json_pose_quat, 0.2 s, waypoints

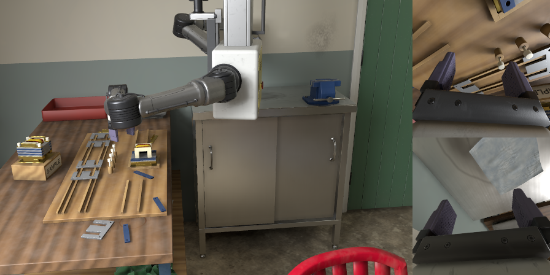R 48 -623 283, 0 0 -100, 0 100 0, 94. L 457 176 100, -1 0 -100, 46 89 0, 78. Base. Camera -167 1787 703, 16 -92 -35, -99 -16 -2
{"right": {"position": [0.048, -0.623, 0.283], "rotation": [0.000, 0.000, -1.000, 0.000], "gripper": 0.094}, "left": {"position": [0.457, 0.176, 0.100], "rotation": [0.002, -0.236, -0.972, 0.002], "gripper": 0.078}, "base": [0.000, 0.000, 0.000]}

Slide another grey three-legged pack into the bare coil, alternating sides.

{"left": {"position": [0.476, 0.143, 0.104], "rotation": [-0.002, -0.419, -0.908, -0.001]}}
